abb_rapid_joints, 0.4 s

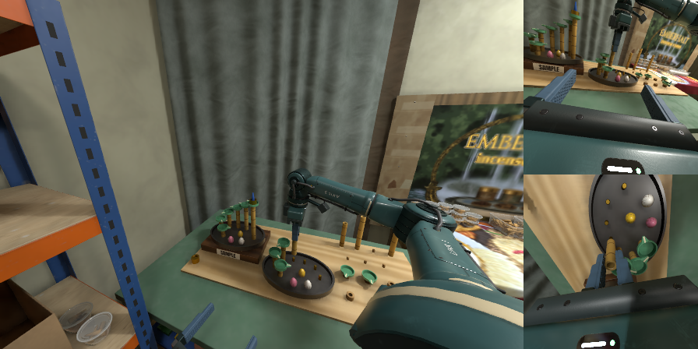R joints 71 75 -64 90 -95 98 -18, 439 -471 138, 0 0 -100, -53 85 0, 17. L joints 28 22 -73 111 155 7 57, 344 -156 111, 33 -94 7, -94 -34 0, 110. Torso joints 357. Base. Head -38 18. Camera 103 -57 529, 75 -58 -31, -61 -79 0
T_ROB_R: MoveAbsJ [71.2,74.9,-64.2,90.5,-94.9,97.6,-17.8], vmax, fine, tool0;
T_ROB_R: g_MoveTo 17.3;
T_ROB_L: MoveAbsJ [27.6,22.0,-73.0,111.5,155.3,6.7,57.4], vmax, fine, tool0;
T_ROB_L: g_MoveTo 110.0;
Set_torso [356.8];
Set_base [0.0,0.0,0.0];
Set_head [-37.9,17.9];

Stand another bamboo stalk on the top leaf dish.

T_ROB_R: MoveAbsJ [70.2,75.0,-64.6,90.6,-95.1,96.2,-17.7], vmax, fine, tool0;
T_ROB_R: g_MoveTo 14.5;
